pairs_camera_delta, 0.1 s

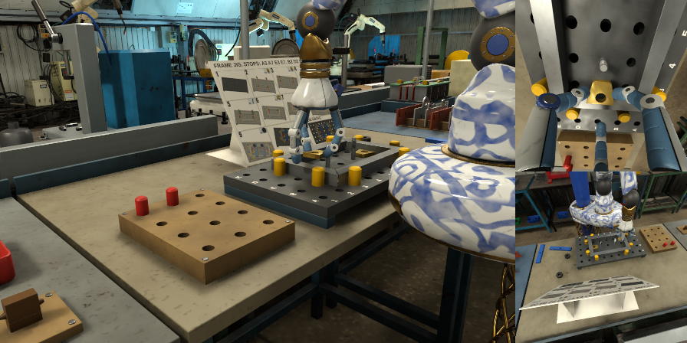R 116 -43 840, 2 96 29, 32 27 -91, 58, tips 0 -27 147, 21 14 146, -50 29 147. Base. Camera 298, -2 -96 -29

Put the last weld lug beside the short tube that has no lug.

position x=+0 y=+1 z=+0 grip=-15 thumb thumb_x=+0 thumb_y=+5 thumb_z=-2 index index_x=-5 index_y=-8 index_z=-3 middle middle_x=+0 middle_y=+0 middle_z=+0 | base forward=+0 left=+0 turn_left=+0.0
